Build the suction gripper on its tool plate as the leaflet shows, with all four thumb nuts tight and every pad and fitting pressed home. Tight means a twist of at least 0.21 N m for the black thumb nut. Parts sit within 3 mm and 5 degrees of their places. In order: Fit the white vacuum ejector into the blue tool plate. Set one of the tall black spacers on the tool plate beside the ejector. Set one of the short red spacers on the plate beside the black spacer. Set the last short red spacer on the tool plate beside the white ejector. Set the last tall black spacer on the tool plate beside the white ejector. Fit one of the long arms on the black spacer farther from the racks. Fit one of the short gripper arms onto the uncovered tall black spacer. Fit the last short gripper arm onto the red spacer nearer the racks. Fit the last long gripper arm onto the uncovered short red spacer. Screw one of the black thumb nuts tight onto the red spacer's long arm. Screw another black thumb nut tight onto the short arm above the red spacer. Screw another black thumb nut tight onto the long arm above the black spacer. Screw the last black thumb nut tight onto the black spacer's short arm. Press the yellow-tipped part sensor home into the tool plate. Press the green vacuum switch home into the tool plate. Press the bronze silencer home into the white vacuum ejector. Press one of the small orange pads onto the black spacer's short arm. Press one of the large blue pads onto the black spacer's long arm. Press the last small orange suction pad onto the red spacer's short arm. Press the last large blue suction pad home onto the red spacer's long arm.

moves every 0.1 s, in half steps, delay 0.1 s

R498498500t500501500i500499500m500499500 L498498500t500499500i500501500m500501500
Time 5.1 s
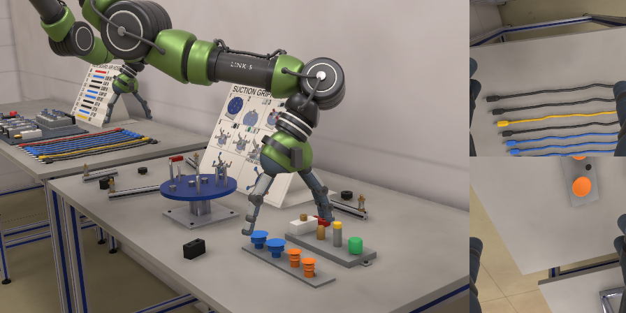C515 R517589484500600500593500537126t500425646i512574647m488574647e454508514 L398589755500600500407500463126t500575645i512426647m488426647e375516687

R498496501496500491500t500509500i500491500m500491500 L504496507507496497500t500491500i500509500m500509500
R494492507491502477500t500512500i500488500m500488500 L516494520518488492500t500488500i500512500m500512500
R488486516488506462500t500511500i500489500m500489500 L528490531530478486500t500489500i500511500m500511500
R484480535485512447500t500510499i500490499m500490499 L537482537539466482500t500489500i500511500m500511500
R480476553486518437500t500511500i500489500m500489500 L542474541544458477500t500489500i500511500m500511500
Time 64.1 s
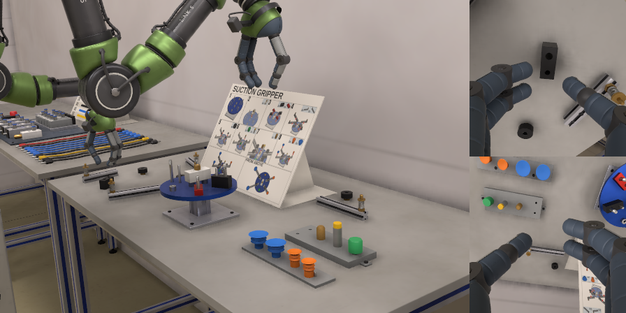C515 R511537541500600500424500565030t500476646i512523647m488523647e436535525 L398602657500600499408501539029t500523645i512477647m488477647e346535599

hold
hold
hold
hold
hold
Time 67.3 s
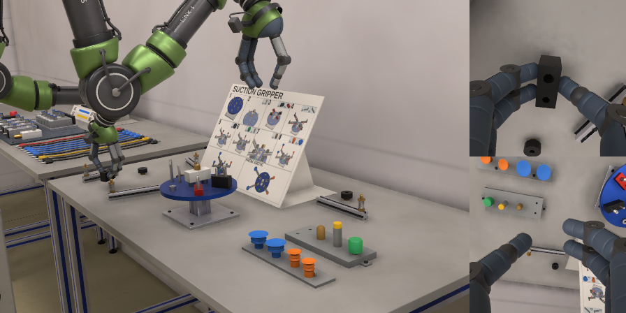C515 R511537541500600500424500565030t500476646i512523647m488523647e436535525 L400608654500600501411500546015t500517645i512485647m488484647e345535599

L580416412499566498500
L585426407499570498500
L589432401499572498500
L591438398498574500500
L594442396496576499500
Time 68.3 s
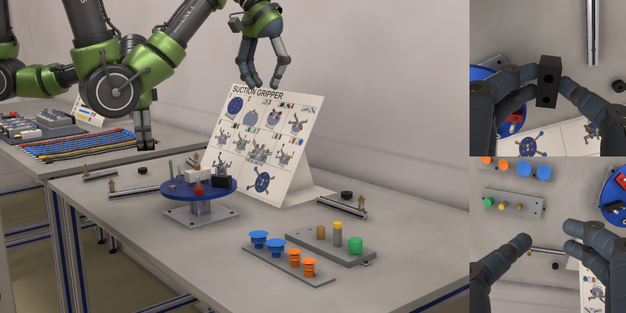C515 R511537541500600500424500565030t500476646i512523647m488523647e436535525 L438580613501600499495501600015t500517645i512485647m488484647e354536610

L588492403498572501500
L569512424498556501500
L544520451498536501500
L520516476498518500500
hold
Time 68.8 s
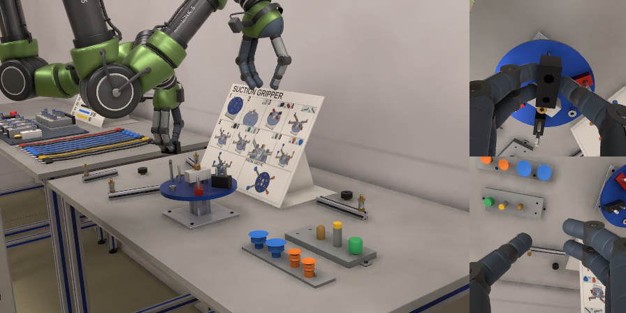C515 R511537541500600500424500565030t500476646i512523647m488523647e436535525 L454578595498600498540503592015t500517645i512485647m488484647e368536606

L498502500499502498500
L498500500
hold
L498500500
L498504501500498500500
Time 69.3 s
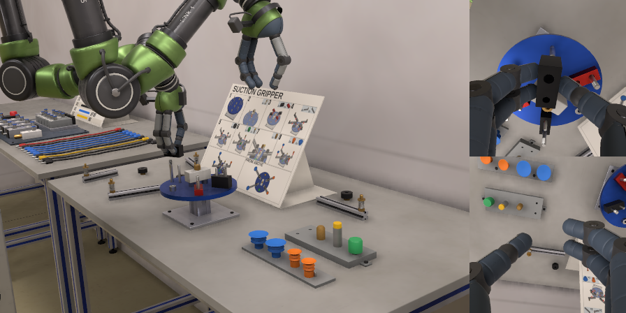C515 R511537541500600500424500565030t500476646i512523647m488523647e436535524 L456580593498600497544504590015t500517645i512485647m488484647e368536606

L497508505498496500500
L496510507498496501500
L497512505
L498512501500498500500
L498512500
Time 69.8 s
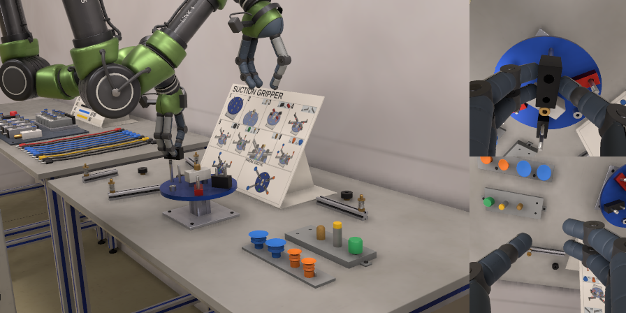C515 R511537541500600500424500565030t500476646i512523647m488523647e436535525 L456582594498600496543505590015t500517645i512485647m488484647e368536606

L498512500
L498514500
L498514500
L498514500
L498512500
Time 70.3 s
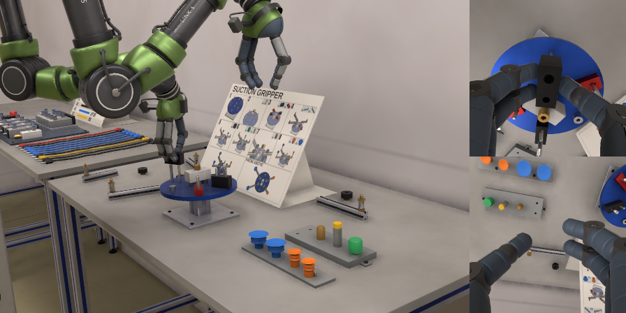C515 R511537541500600500424500565030t500476646i512523647m488523647e436535525 L456585594498600496542504591015t500517645i512485647m488484647e368536606

L498510500
L498506500
hold
hold
hold
L498514500t500491497m500510496
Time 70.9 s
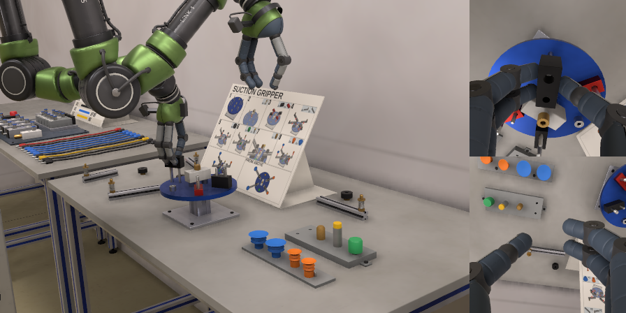C515 R511537541500600500424500565030t500476646i512523647m488523647e436535525 L456587594498600496542504591015t500517645i512485647m488484647e368536606

L498528500
L498542500
L498544500
L498538500
L498530500t500492498i500507498m500507498
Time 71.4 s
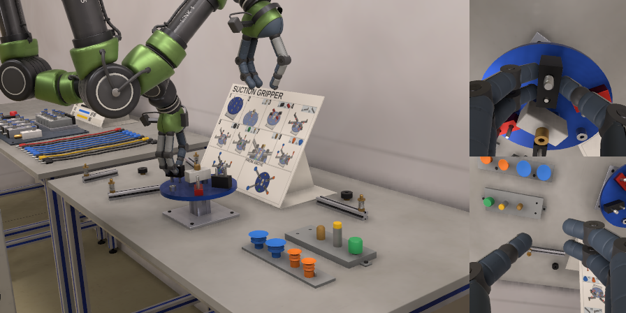C515 R511537541500600500424500565030t500476646i512523647m488523647e436535525 L456594594498600496542504591015t500517645i512485647m488485646e367536606

Lt500497499i500502499m500502499
Lt500501500i500499500m500499500
Lt500502500i500498500m500498500
L498498500t500503500i500497500m500497500
Lt500504500i500496500m500496500
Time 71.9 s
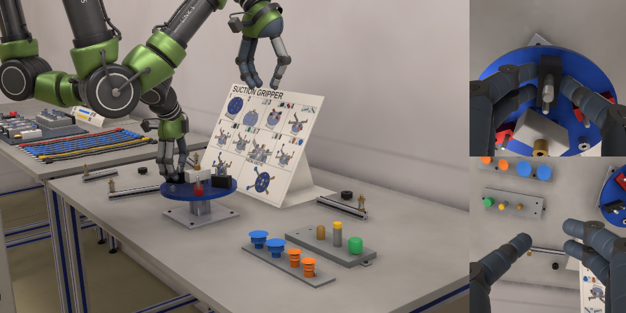C515 R511537541500600500424500565030t500476646i512523647m488523647e436535525 L456597594498600496542504591019t500519646i512483647m488483647e367536606

Lt500505500i500494500m500495500
Lt500503500
Lm500497500
L498490501
L498476501
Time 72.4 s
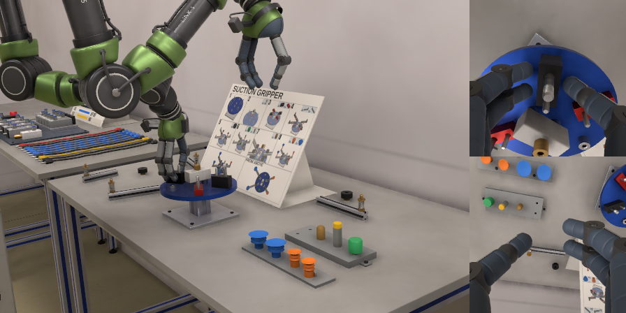C515 R511537541500600500424500565030t500476646i512523647m488523647e436535525 L456597594498600496542504591029t500524646i512477647m488478647e367536606

L494448509500496500500
L484416523502488500500
L472412551502472500500
L454436584502456500500
L440478607503444503500
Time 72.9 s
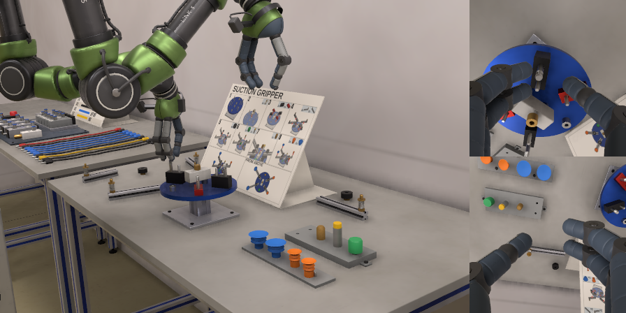C515 R511537541500600500424500565030t500476646i512523647m488523647e436535525 L454583600499600496533504594030t500524646i512477647m488477647e366536607

L434514618503438503500
L434542618506436501500
L437562615506438501500
L441580605506444501500
L447592596504448499500
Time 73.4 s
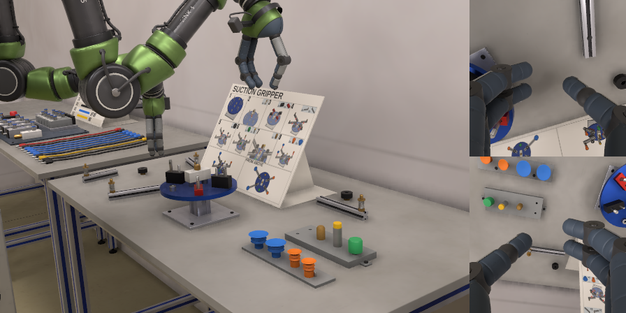C515 R511537541500600500424500565030t500476646i512523647m488523647e436535525 L441589624499600498488502599030t500524646i512477647m488477647e357536609

L455594578504458499500
L469586554504470499500
L481566530502484500500
hold
hold
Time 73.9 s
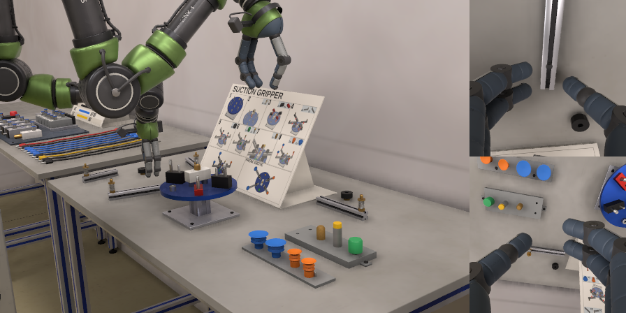C515 R511537541500600500424500565030t500476646i512523647m488523647e436535525 L434607638499600499464500593030t500524646i512477647m488477647e356536608

hold
L498500500
hold
L498502500
L498514500
L498530500502498499500
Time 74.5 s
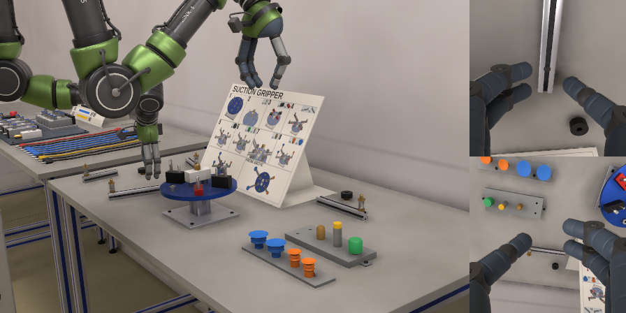C515 R511537541500600500424500565030t500476646i512523647m488523647e436535524 L433608638499600500464500593030t500524646i512477647m488477647e356536608

L498544500
L498548500
L498542500
L498534500t500496500i500505500m500504500
L498520500t500495500i500506500m500505500
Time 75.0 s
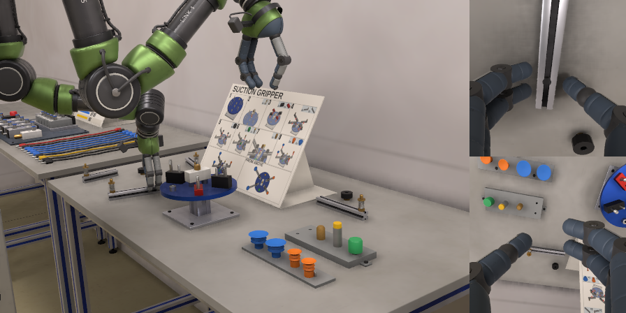C515 R511537541500600500424500565030t500476646i512523647m488523647e436535525 L433617638500600501463499593030t500524646i512477647m488477647e358536609

L498510500t500495500m500505500
Lt500495500i500506500m500505500
Lt500495500i500506500m500505500
L498500500t500495500i500503500m500505500
Lt500495498i500504498m500503499
Lt500487494i500511495m500510496
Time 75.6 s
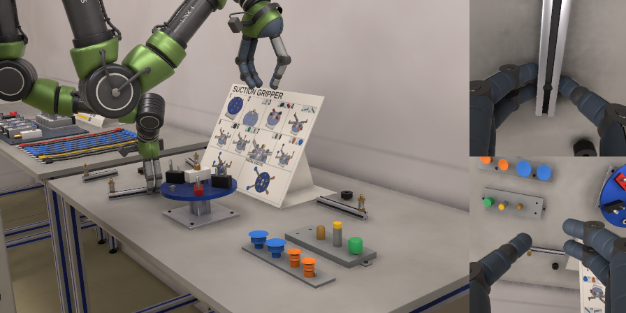C515 R511537541500600500424500565030t500476646i512523647m488523647e436535524 L434619638500600501463499593017t500517646i512483648m488483647e359536609

Lt500479489i500518492m500516493
L499488496500502500500t500478488i500519492m500518492
L502466492500504500500t500478489i500519492
L510436474500514500500t500479490i500520492m500518492
L522408450500528502500
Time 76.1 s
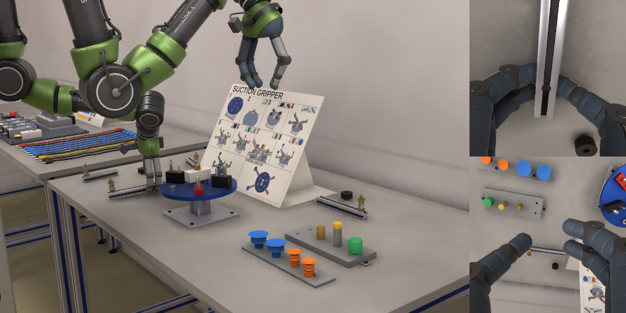C515 R511537541500600500424500565030t500476646i512523647m488523647e436535525 L434616637500600501465499594014t500515644i512484647m488484646e358536609

L534390426499540504500
L542386409499550504500
L546392400497554503500
L550398392497558505500
L553408387497562505500
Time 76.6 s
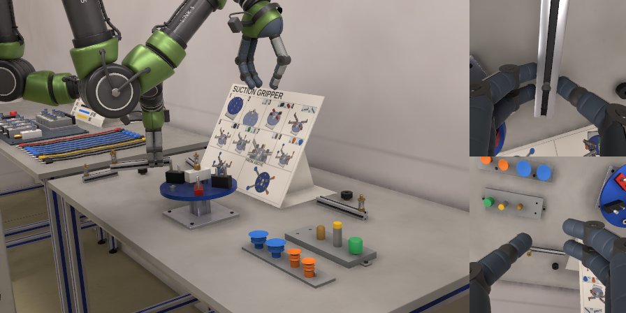C515 R511537541500600500424500565030t500476646i512523647m488523647e436535525 L442593620498600501496499600014t500515644i512484647m488484646e357536609

L556416382497566505500
L552442389495560505500
L541478411495548503500
L526504442496532501500
L511510472498516501500
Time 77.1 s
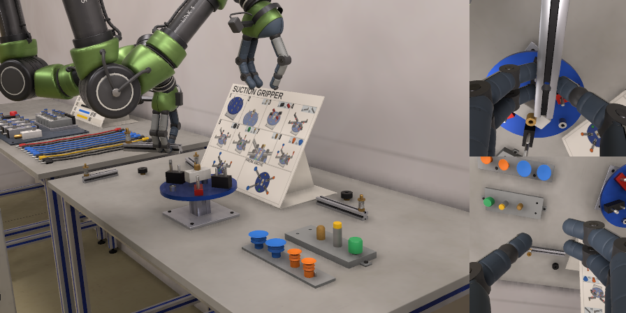C515 R511537541500600500424500565030t500476646i512523647m488523647e436535525 L453581598495600500538502592014t500515644i512484647m488484646e366536607

hold
hold
hold
hold
L498500500
L498504500498500500500t500480491i500520491
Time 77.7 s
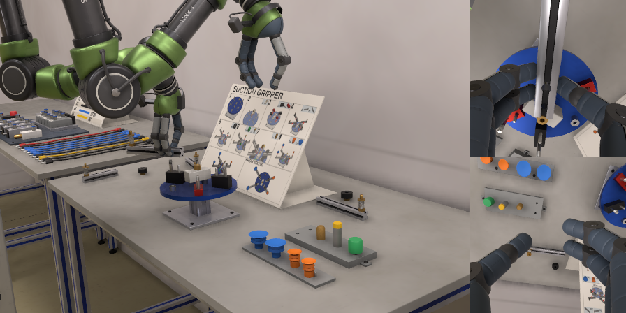C515 R511537541500600500424500565030t500476646i512523647m488523647e436535524 L454582596494600499542503591014t500515644i512484647m488484646e368536606

L500508500498502500500
L500510502498502501500
L500512502
L498512500
L498514500
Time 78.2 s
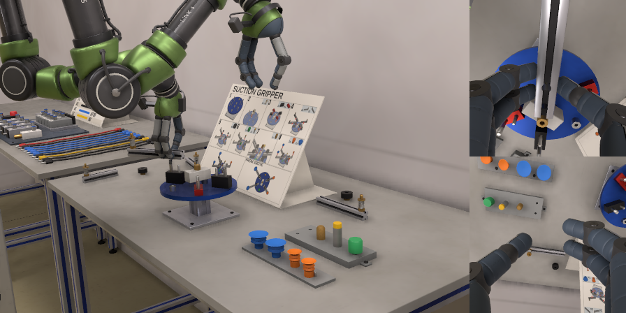C515 R511537541500600500424500565030t500476646i512523647m488523647e436535524 L454584596494600498543504590014t500515644i512484647m488484646e368536606

L496514499
L496516499
L498498500
hold
L498498501
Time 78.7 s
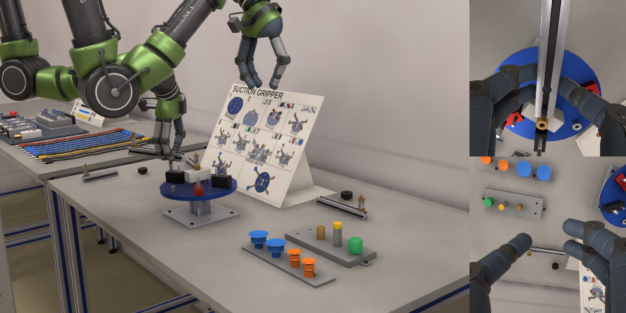C515 R511537541500600500424500565030t500476646i512523647m488523647e436535524 L454585596494600498543504590014t500515644i512485646m488485646e368536606

hold
hold
L496500499
L496498499
L496494499
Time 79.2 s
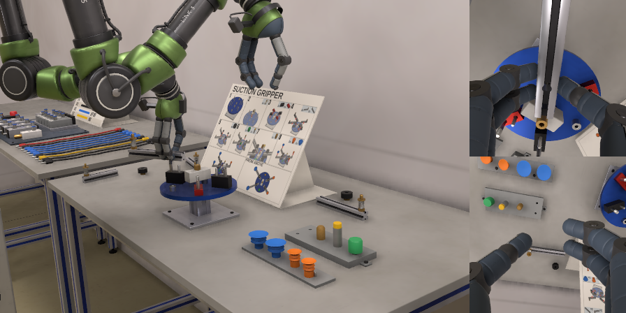C515 R511537541500600500424500565030t500476646i512523647m488523647e436535525 L454585596494600498543504590014t500515644i512485646m488484646e368536606

L496490499
hold
hold
hold
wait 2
L496498501499500498500
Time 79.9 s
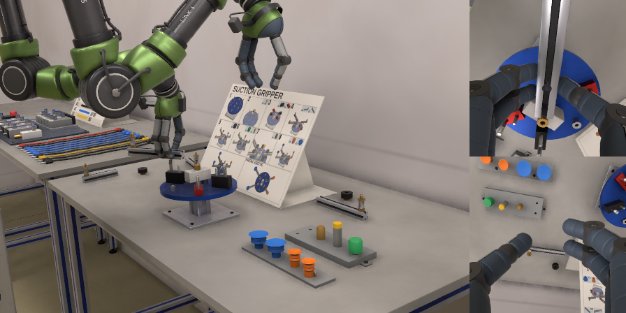C515 R511537541500600500424500565030t500476646i512523647m488523647e436535525 L454584596494600498543504590014t500515644i512485646m488484646e368536606

L496502501
L496506499
L496510499
L496512499
L498514500
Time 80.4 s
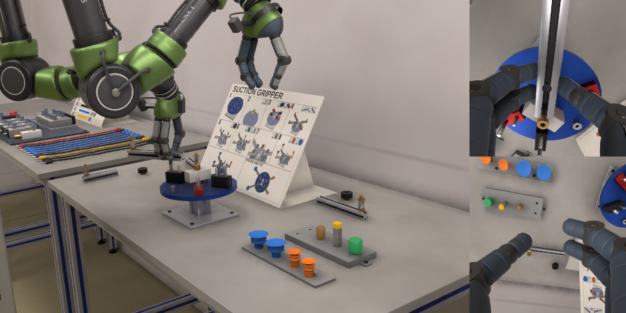C515 R511537541500600500424500565030t500476646i512523647m488523647e436535525 L454585596495600497543505590014t500515644i512485646m488484646e367536607

L498514500
L498514500
L498512500
L498512500
L498510500
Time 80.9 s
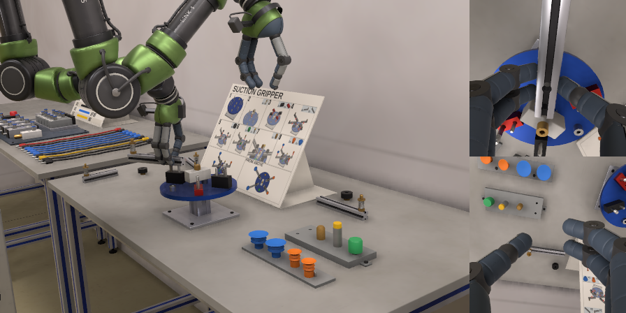C515 R511537541500600500424500565030t500476646i512523647m488523647e436535525 L454588596495600497543505590014t500515644i512484646m488484646e367536607

hold
hold
hold
hold
L496510499500502498500t500482492i500518492m500517493
L497520497t500487496i500513495m500512496
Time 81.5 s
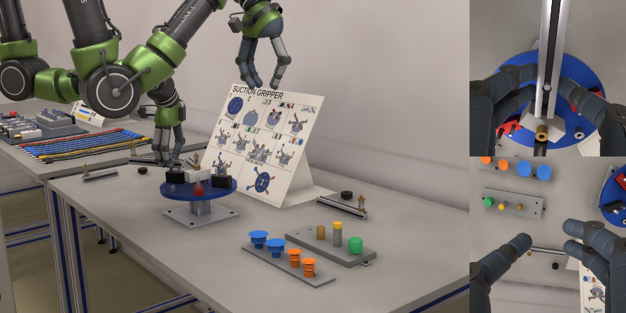C515 R511537541500600500424500565030t500476646i512523647m488523647e436535525 L454589596495600497543505590014t500515644i512484646m488484646e367536607

L497518497500502500500t500496499i500505499m500504499
Lt500501500i500499500m500499500
Lt500501499i500498500m500497500
Lt500502499i500497500m500496500
Lt500503500i500496500m500496500
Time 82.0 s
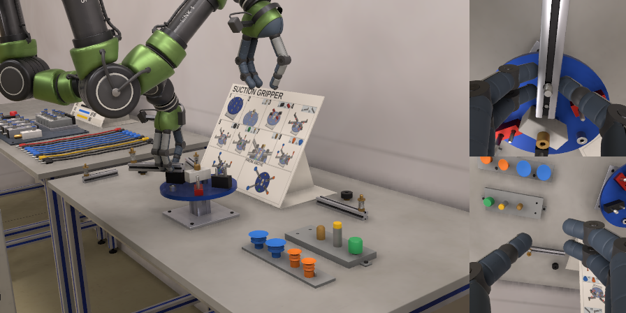C515 R511537541500600500424500565030t500476646i512523647m488523647e436535525 L454592595495600498544504590018t500518645i512483647m488483646e366536607

Lt500507500i500493500m500494500
Lt500507501
Lt500504501
hold
L495486503
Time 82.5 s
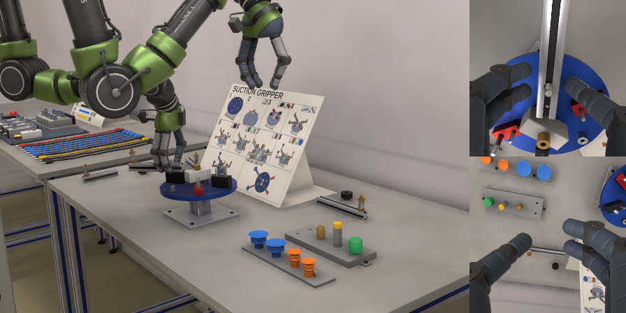C515 R511537541500600500424500565030t500476646i512523647m488523647e436535525 L454592595495600498544504590032t500525645i512476647m488477646e366536607

L494464507
L480442526500490498500
L455432559502478499500
L431442593502466499500t500499500i500502500m500501501
L416464614504458501500
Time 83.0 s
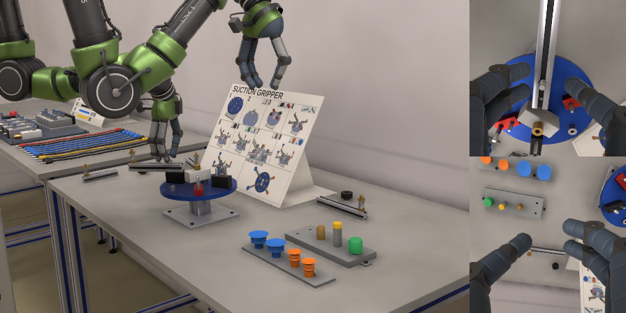C515 R511537541500600500424500565030t500476646i512523647m488523647e436535525 L451584599496600498539504592032t500525646i512476647m488476646e363536608

L410488625504454501500
L409506629504454499500
L407516628504454499500
L407524626504454499500
L410530625504454499500
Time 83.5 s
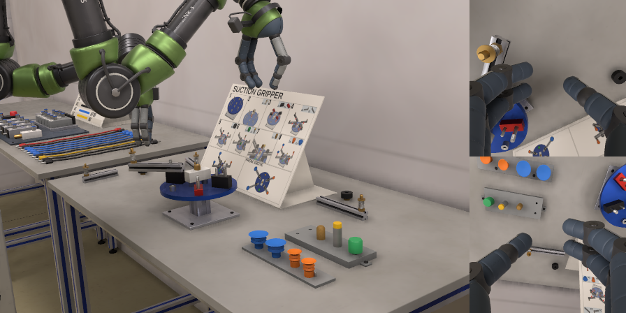C515 R511537541500600500424500565030t500476646i512523647m488523647e436535525 L433581626497600498508502600030t500524646i512477647m488477647e347535609

L410536623504454499500
L410540623504454499500
L412544623504454499500
L412550623504456499500
L412554621504456499500
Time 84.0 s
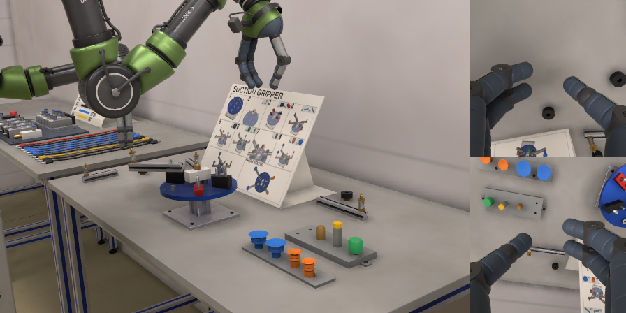C515 R511537541500600500424500565030t500476646i512523647m488523647e436535525 L414588652499600498474501597030t500524646i512477647m488477647e341534600

L413558619504456499500
L415564618504456499500
L425566604504462501500
L442564581504472501500
L462550551504482501500
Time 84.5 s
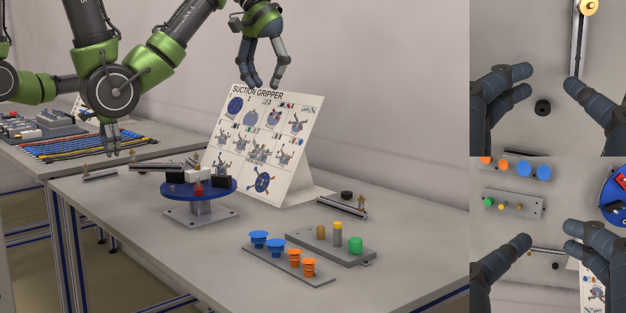C515 R511537541500600500424500565030t500476646i512523647m488523647e436535525 L397601678500600499445501584030t500524646i512477647m488477647e350535598

L480528526502490500500
hold
L498502501
hold
hold
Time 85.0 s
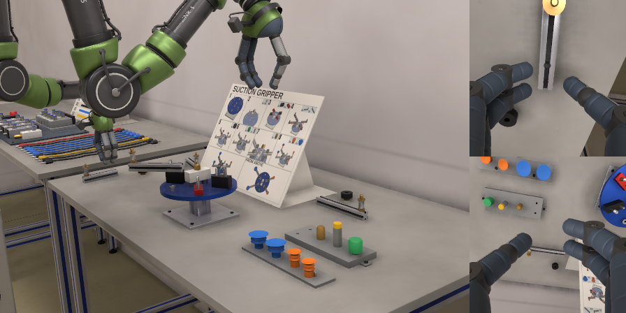C515 R511537541500600500424500565030t500476646i512523647m488523647e436535525 L392607684500600500438500579030t500524646i512477647m488477647e354536601

hold
hold
L499514498
L497530495
L495544495
L495548495
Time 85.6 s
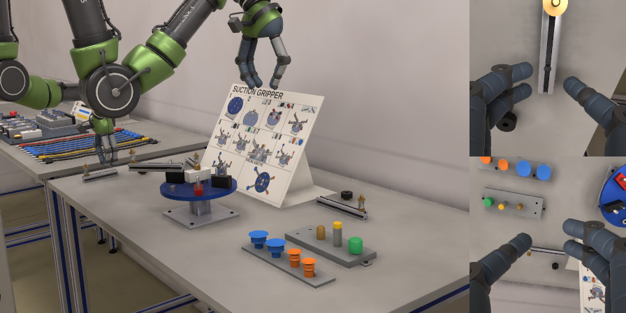C515 R511537541500600500424500565030t500476646i512523647m488523647e436535525 L392611684500600500439500579030t500524646i512477647m488477647e354536601

L497544497
L497534497t500495500i500505500m500505500
L498520500t500494500m500506500
L498510500i500506500m500506500
Lt500494500i500506500m500506500
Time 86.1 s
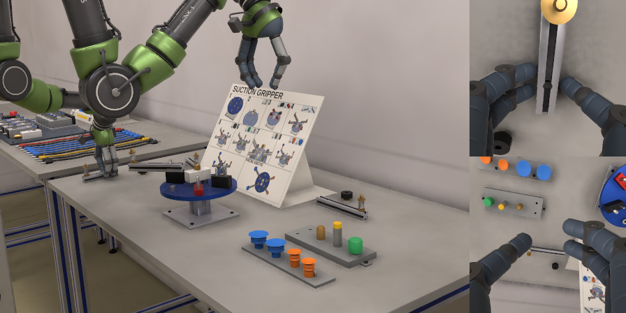C515 R511537541500600500424500565030t500476646i512523647m488523647e436535525 L391618684500600500439500579022t500520646i512481647m488481647e355536602

Lt500494500i500506500m500506500
Lt500499499i500501499m500502499
Lt500492496i500506497m500507497
Lt500485493i500512495m500512495
Lt500480491i500515494m500515494
L499488496502498500500t500482492m500515494
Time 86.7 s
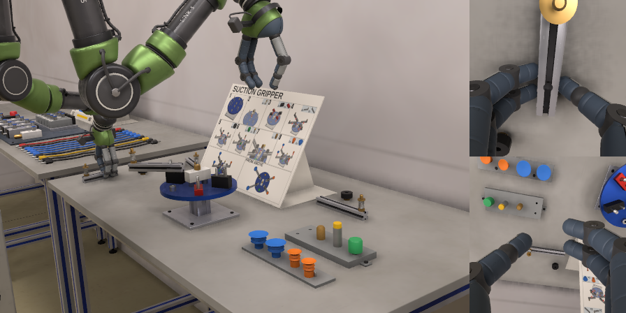C515 R511537541500600500424500565030t500476646i512523647m488523647e436535525 L391619684500600500439500579015t500517645i512484646m488484647e355536603

L502466492504498499500i500515494
L516440477512490493500m500516494
L535416455522478485500
L557408429529464472500
L572414412531454462500
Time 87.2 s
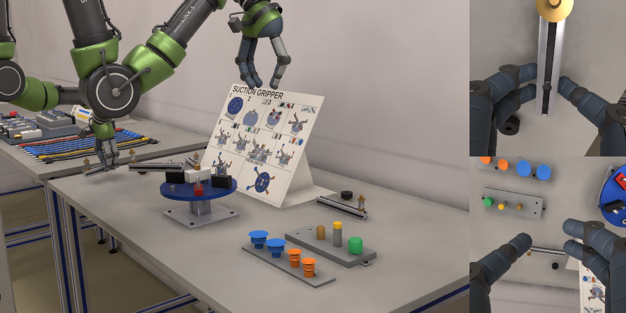C515 R511537541500600500424500565030t500476646i512523647m488523647e436535525 L394610681504600507434497575014t500516644i512484646m488485647e351535598

L580428402525450452500
L586440397515448444500
L588450393501450441500
L590456394487452440500
L593460392475454441500
